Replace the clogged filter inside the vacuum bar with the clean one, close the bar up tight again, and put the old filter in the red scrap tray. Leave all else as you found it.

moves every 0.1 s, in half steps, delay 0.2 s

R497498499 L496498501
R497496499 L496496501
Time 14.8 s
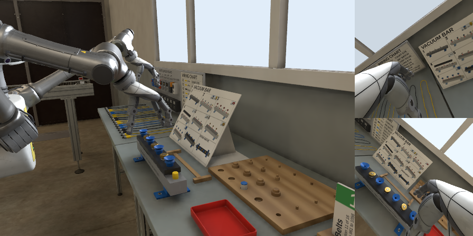C515 R472558448499600500586501552104t509490633i525612635m507613635r489613631e374489400 L459541588501600502415502447104t509510633i525388635m506387635r489387631e365513619

R497488499e506490501 L497488499e503492498
R497478502e506480501 L497478499e503482498
R496468501e506468501 L497468499e503472498
R496460501e506462501 L496460501e502464499
R497450499e506456501 L497452502e503456498
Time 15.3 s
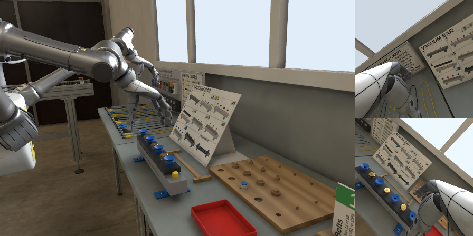C515 R472555448499600500586501552104t509490633i525612635m507613635r489613631e374485400 L459538588501600502415502447104t509510633i525388635m506387635r489387631e365509619

R498442501e504454502 L497444502e502452496
R498444501e504456502 L497446499e504454495
R496452501e506458501 L497452499e502458496
R496456501e504458499 L498456501e503460498
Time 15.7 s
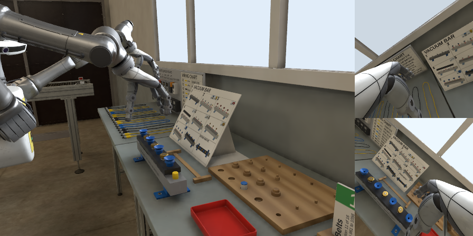C515 R472545448499600500586501552104t509490633i525612635m507613635r489613631e374476401 L459528588501600502415502447104t509510633i525388635m506387635r489387631e365499618

R496454501e506456501 L497454502e503460498
R498456501e507456500 L496456501e503460501
R497454499e507456500 L496456501e502458499
R496454501e506456501 L497454499e503456498
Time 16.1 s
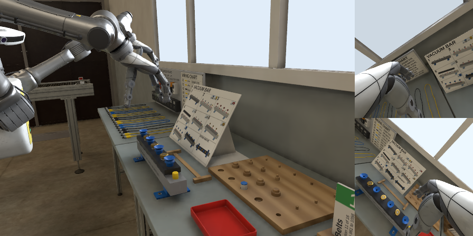C515 R472536448499600500586501552104t509490633i525612635m507613635r489613631e374467401 L459519588501600502415502447104t509510633i525388635m506387635r489387631e365491618

R496450501e504456502 L497450499e502456496
R496454501e506458501 L496454501e503458498
R497456499e507458500 L497458502e502460499
R498456501e507458500 L497456502e503460498
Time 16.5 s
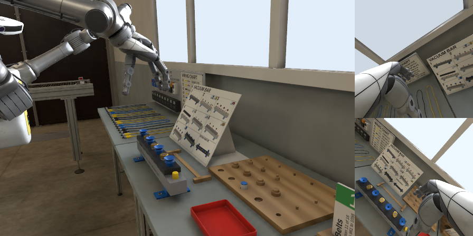C515 R472526448499600500586501552104t509490633i525612635m507613635r489613631e373458401 L459510588501600502415502447104t509510633i525388635m506387635r489387631e365481618

R498456501e507458500 L496456501e503460498
R496454501e506458501 L496454501e503460498
R496456501e506458501 L496458501e503460498
R496456501e507458500 L497458499e503460498
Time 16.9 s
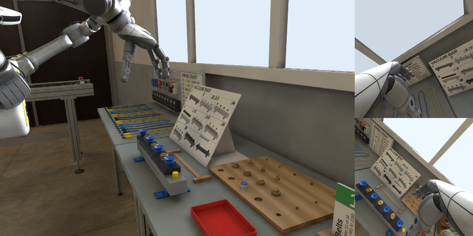C515 R472518448499600500586501552104t509490633i525612635m507613635r489613631e374449401 L459501588501600502415502447104t509510633i525388635m506387635r489387631e365473618

R497454502e507456500 L497454499e503458498
R496452501e507456500 L498452501e503458498
R496454501e506456501 L496454501e503458498
R497456499e507458500 L496456501e503460498
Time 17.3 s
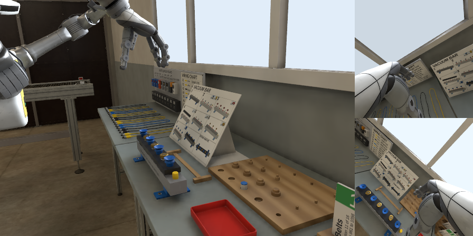C515 R472509448499600500586501552104t509490633i525612635m507613635r489613631e374440400 L459492588501600502415502447104t509510633i525388635m506387635r489387631e365464618

R497456499e507458500 L496456501e503460498
R496458501e507458500 L497458502e503460498
R496462501e507458500 L496464501e503462501
R496472501e509464499 L496472501e504470502
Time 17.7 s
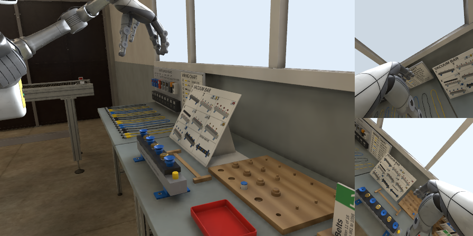C515 R472500448499600500586501552104t509490633i525612635m507613635r489613631e374431400 L459483588501600502415502447104t509510633i525388635m506387635r489387631e365455618

R496482501 L496482501
hold
hold
hold
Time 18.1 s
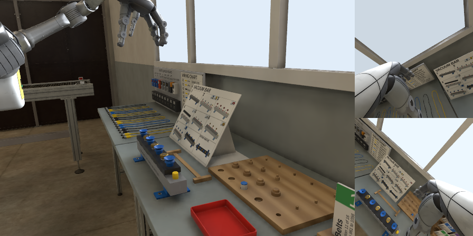C515 R472496448499600500586501552104t509490633i525612635m507613635r489613631e374426400 L459479588501600502415502447104t509510633i525388635m506387635r489387631e365451619

hold
hold
Ri499500500m500497500
Ri497500500m499479497r499486501
Ri494500500m499449481r499458493
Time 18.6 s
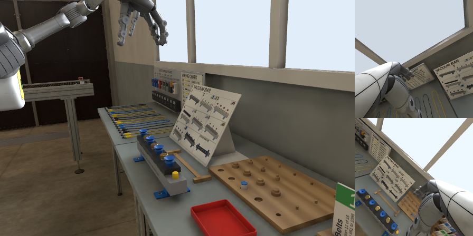C515 R472495448499600500586501552104t509490633i525612635m507612635r489613631e374426400 L459479588501600502415502447104t509510633i525388635m506387635r489387631e365451619

Ri493500499m500441454r500435464
Rm501460451r501449445
Rm501486466r502475454
hold
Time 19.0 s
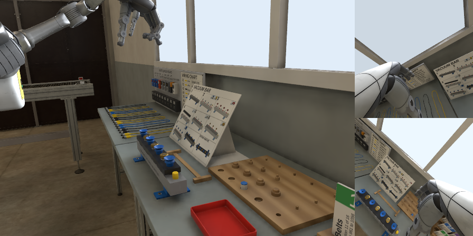C515 R472495448499600500586501552074t509490633i517612634m506549593r488547598e374426400 L459479588501600502415502447104t509510633i525388635m506387635r489387631e365451619

Rr501499493
Rr500501495
Rr500501496
R499500503
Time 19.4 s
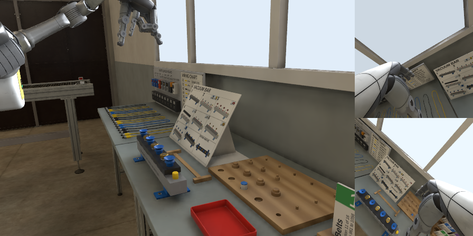C515 R472495448499600500586501552074t509490633i517612634m506547581r490543574e374426400 L459479588501600502415502447104t509510633i525388635m506387635r489387631e365451619

R507506514505496497500e519504496
R520520532512492492500e536514489
R535538551520490486500e554526483
R550556562525490483500e572540477
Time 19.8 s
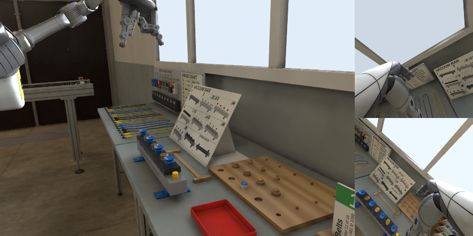C515 R475497451501600504584497554074t509490633i517612634m506547581r489544572e377427399 L459479588501600502415502447104t509510633i525388635m506387635r489387631e365450619

R559574561528498481500e584556474
R562596547524508481500e588570469
R554620526515518487500
R537644501502526496500e585592468
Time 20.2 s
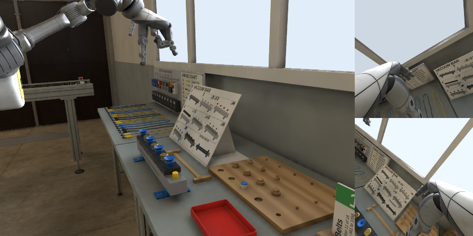C515 R487512464512597521582479554074t509490633i517612634m506547581r489544572e392437395 L460479588501600502415502447104t509510633i525388635m506387635r489387631e365450619

R515662483491530504500e577596474
R484670470479528515500e563592478
R463656467475520520500
R450628469474514523500
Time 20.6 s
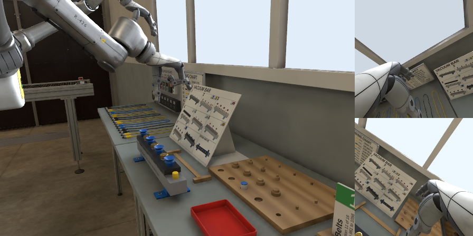C515 R492544461512598515591483539074t509490633i517612634m506547581r489544572e407455389 L459479588501600502415502447104t509510633i525388635m506387635r489387631e365450619

R452590477479508519500
R469548487488504511500
R485516496
hold
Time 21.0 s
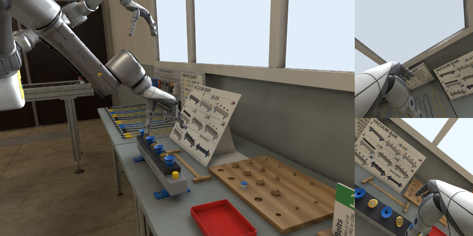C515 R484564456499600501594500534074t509490633i517612634m506547581r489544572e412464388 L459479588501600502415502447104t509510633i525388635m506387635r489387631e365450619

hold
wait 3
R494494499
R492494498
hold
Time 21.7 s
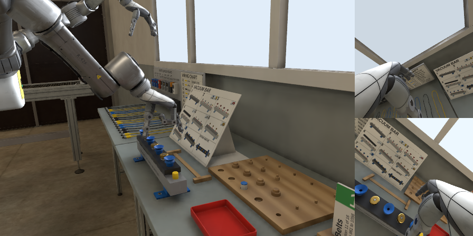C515 R483565455499600500594501534074t509490633i517612634m506547581r489544572e412464388 L459479588501600502415502447104t509510633i525388635m506387635r489387631e365450619

hold
hold
hold
hold
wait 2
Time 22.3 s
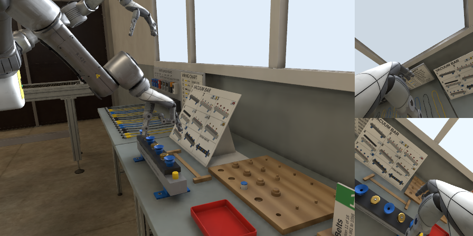C515 R483564455499600500594501534074t509490633i517612634m506547581r489544572e412464388 L459479588501600502415502447104t509510633i525388635m506387635r489387631e365450619

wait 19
R497500499t501505501i500491502
R497504499t501508501i499488502
R496512501t502511500i500486501
R496518501t502511500i500489500
R496522501t502510500i500490500
R497526502t502509500i500490500
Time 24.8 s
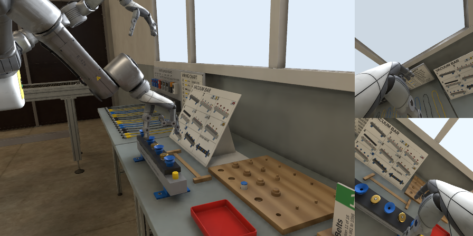C515 R483567455499600500594501534054t511502634i517596636m506547581r489544572e413466387 L459479588501600502415502447104t509510633i525388635m506387635r489387631e365450619

R496528501t502510500i500490500
R496526501t502511500i500496500
R497522499t501504500i500496500
R496520501t501502500i500498500
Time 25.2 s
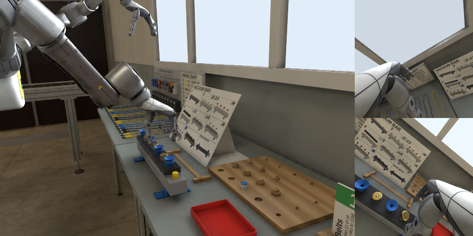C515 R483573455499600500594501534036t513514634i516585636m506547581r489544572e414472386 L459479588501600502415502447104t509510633i525388635m506387635r489387631e365450619

R494516499t500501500
R496510498
Ri500496500
Rt500511499i501487498m500500497r500500498
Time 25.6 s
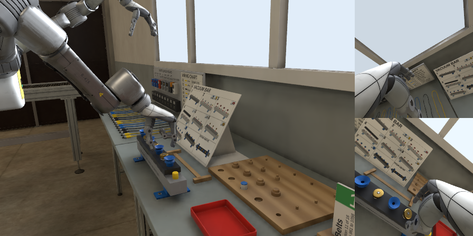C515 R483577455499600500594501534033t513517634i517584636m506547581r489544572e415476386 L459479588501600502415502447104t509510633i525388635m506387635r489387631e365450619

Rt500501500i499500500m500500499r500500499
Ri499504500r500500501
Rm500500502r500500501
R496498501i500503500
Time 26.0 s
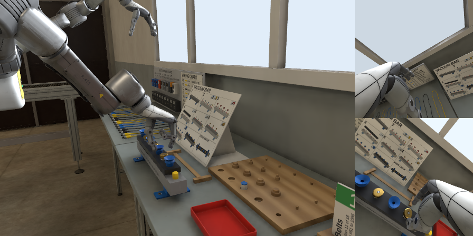C515 R483577455499600500594501534028t514520634i516581635m506547579r489544571e415476386 L459479588501600502415502447104t509510633i525388635m506387635r489387631e365450619

R496502501
R497508499
R497516499
R497520499
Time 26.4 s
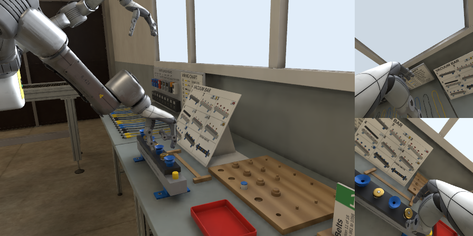C515 R483578455499600500594501534031t513518634i516583635m506547580r489544571e415477385 L459479588501600502415502447104t509510633i525388635m506387635r489387631e365450619

R497522499e510526500
R499520498
R498516501
R498512501
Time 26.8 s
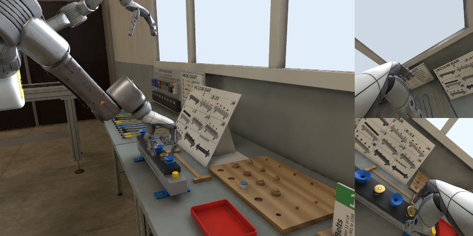C515 R483582455499600500594501534031t513518634i516583635m506547580r489544571e417481385 L459479588501600502415502447104t509510633i525388635m506387635r489387631e365450619

R498504501
hold
hold
Rt500501500
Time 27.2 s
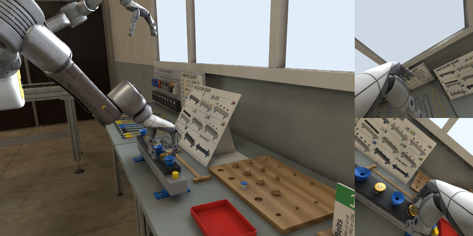C515 R483584455499600500594501534031t513518634i516583635m506547580r489544571e417483385 L459479588501600502415502447104t509510633i525388635m506387635r489387631e365450619

Rt501504500i500496500
Rt501505500i500495500
Ri500495500
Rt501504500i500495500
Ri500495500
Rt501503500i500495500
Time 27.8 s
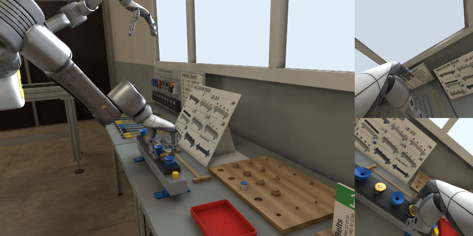C515 R483584455499600500594501534024t514523634i517579635m506547580r489544571e417483385 L459479588501600502415502447104t509510633i525388635m506387635r489387631e365450619

Rt501503500i500495500
Rt501503500i500495500
Rt501504500i500495500
Ri500495500
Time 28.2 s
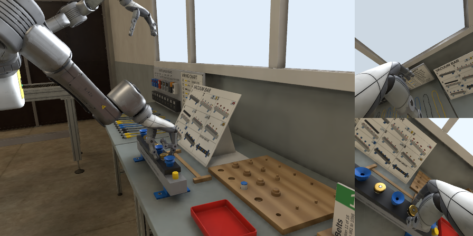C515 R483584455499600500594501534018t515526634i517573636m506547580r489544571e417483385 L459479588501600502415502447104t509510633i525388635m506387635r489387631e365450619

Rt501504500i500497500
Rt499500500i500497499
Rt500504499i500493498m500500499r500500499
Rt501509498i501489497m500500496r500500497
Rt501511497i502488496r500500497
Rt501510498m500500497r500500497
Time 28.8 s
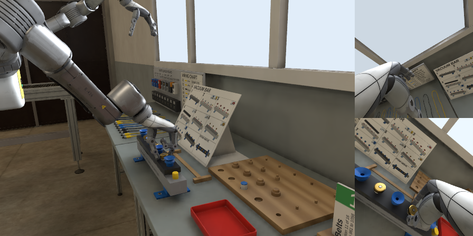C515 R483584455499600500594501534013t515529634i516569636m507547580r489544571e417483385 L459479588501600502415502447104t509510633i525388635m506387635r489387631e365450619

Rt501511498i502488497m500500497r500500497
Rt501511498i501488497m500500497r500500497
Rt501511498m500500497r500500497
Rt501510497m500500497r500501497
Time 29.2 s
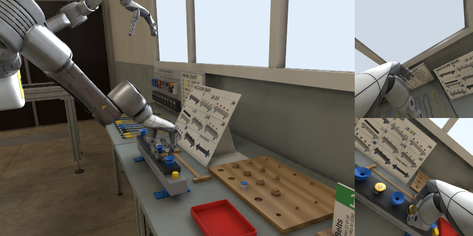C515 R483584455499600500594501534012t515530634i517569635m507547575r489544567e417483385 L459479588501600502415502447104t509510633i525388635m506387635r489387631e365450619

Rt501510497m500500497r500501497
hold
Rt501510497m500500497r500501498
Rt501510498m500500497r500501498
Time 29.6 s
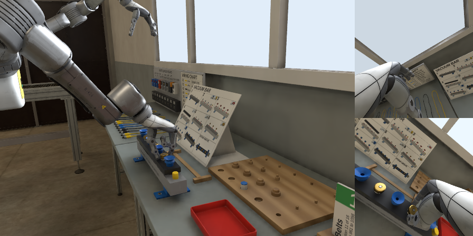C515 R483584455499600500594501534012t515530634i517569636m507547571r489545563e417483385 L459479588501600502415502447104t509510633i525388635m506387635r489387631e365450619

Rt501510498m500501497
Rt501510498r499501499
Rt501511498
Rt501511497
Rt501510497
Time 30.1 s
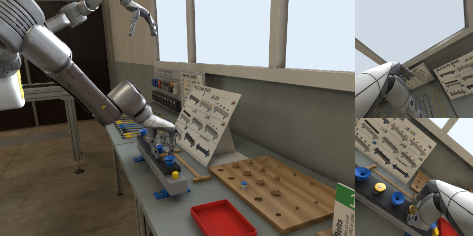C515 R483584455499600500594501534012t515530634i517569636m507548568r488546560e417483385 L459479588501600502415502447104t509510633i525388635m506387635r489387631e365450619

Rt501510497
Rt501510498
Rt501510498
Rt501510498
Rt501511497
Rt501510497
Rt501510497
Rt501510498
Rt501510498
Rt501510498
Rt501511498
Rt501510498
Rt500505499i500494499
Rt500500499i500501500
Rt500499500
Rt500499500
Rt500499500i500500499
Rt500498500i500501500
Rt500497500i500503500
Ri500503500
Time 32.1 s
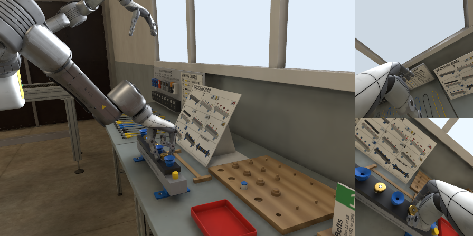C515 R483584455499600500594501534016t515528634i517571635m507548568r488546560e417483385 L459479588501600502415502447104t509510633i525388635m506387635r489387631e365450619

Rt500499500i500503500m500499503r500499502
Rt500501500m500499506r500499505
Rt500501500m500500506r501499506
Rm500500507r501499506
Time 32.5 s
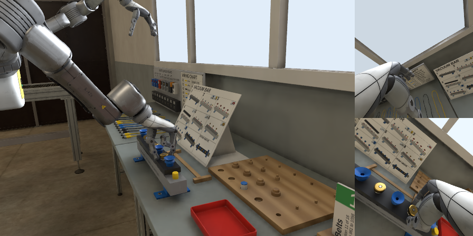C515 R483584455499600500594501534019t515526634i517575636m507547571r488545563e417483385 L459479588501600502415502447104t509510633i525388635m506387635r489387631e365450619

Rm500500502r500499505
Rm500500502r500499504
Rm500500502r500499503
hold
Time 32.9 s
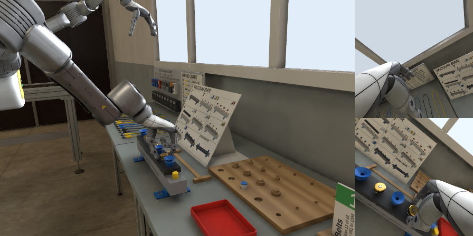C515 R483584455499600500594501534018t515527634i517575636m507547576r489544570e417483385 L459479588501600502415502447104t509510633i525388635m506387635r489387631e365450619

Rm500500502
Rm500500502
Rm500500502
Rm500500502
R498498501500514500500
R498498501500534500500
R497498502500548500500
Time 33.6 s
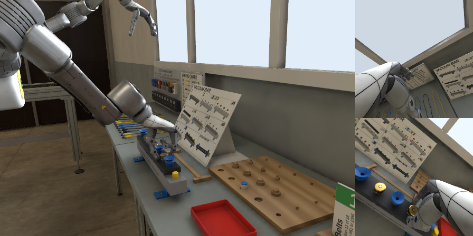C515 R483584455499600500594501533018t515527634i517575636m507547580r489543571e417483385 L459479588501600502415502447104t509510633i525388635m506387635r489387631e365450619

R496498501500554500500
R496498501499556498500
R496496501499556498500
R497496502497554499500
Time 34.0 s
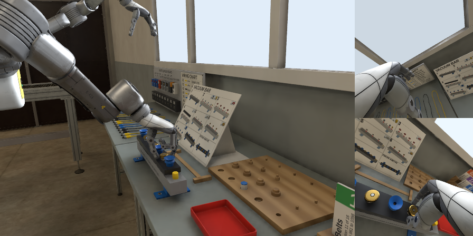C515 R483584455499600502600501500018t515527634i517575636m507547580r489543571e420490386 L459479588501600502415502447104t509510633i525388635m506387635r489387631e365450619

R497498502498556501500
R497500502498558501500
R496498501498560501500
R497498499500486500500
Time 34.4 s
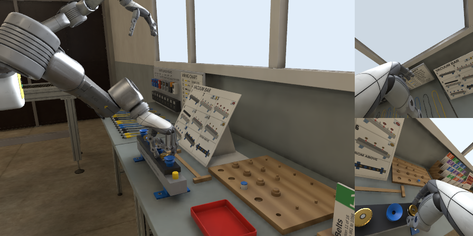C515 R483584456499600502592501461018t515527634i517575636m507547580r489543571e424501389 L459479588501600502415502447104t509510633i525388635m506387635r489387631e365450619

hold
hold
R496496501
hold
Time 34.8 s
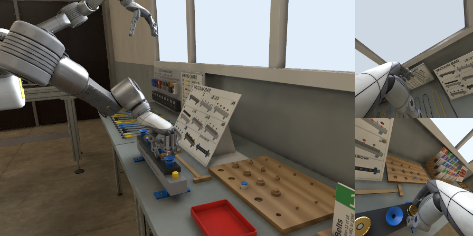C515 R483584456499600502592501462018t515527634i517575636m507547580r489543571e423500388 L459479588501600502415502447104t509510633i525388635m506387635r489387631e365450619

Rt500497500i500502500
R498498501500496500500t499494500i500506500
R496498501500492500500t499491500i500509500
R496498501500490500500t499492500
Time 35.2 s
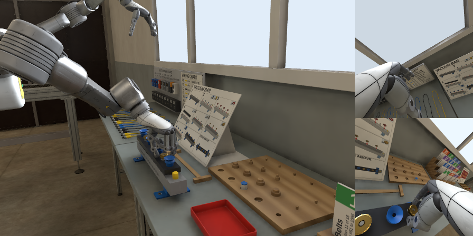C515 R483584456499600502593501462020t514525634i517576636m507547580r489543571e423499388 L460479588501600502415502447104t509510633i525388635m506387635r489387631e365450619

R497498499500492500500
R498496501499492498500
R498496501499492498500
R498498501500490500500
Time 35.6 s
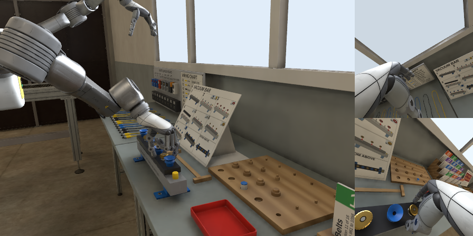C515 R483584456499600502595502468033t513517634i517584636m507547580r489543571e422498388 L459479588501600502415502447104t509510633i525388635m506387635r489387631e365450619

R497498499502490499500
R497496499502492499500
hold
hold
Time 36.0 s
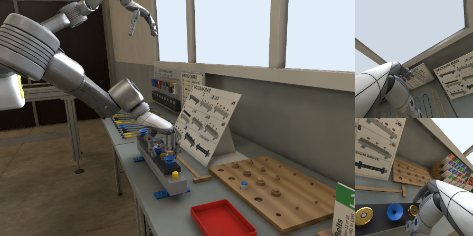C515 R483584456500600502597501475033t513516634i517584636m507547580r489543571e422496387 L459479588501600502415502447104t509510633i525388635m506387635r489387631e365450619

hold
hold
hold
hold
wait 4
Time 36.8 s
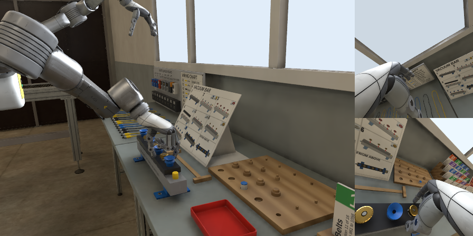C515 R483584456499600502597501475033t513516634i517584636m507547580r489543571e421496387 L459479588501600502415502447104t509510633i525388635m506387635r489387631e365450619

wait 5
R497498499500508500500
R497498499500524500500
R498496501500538500500
R497496502500544500500
R497498502499544498500
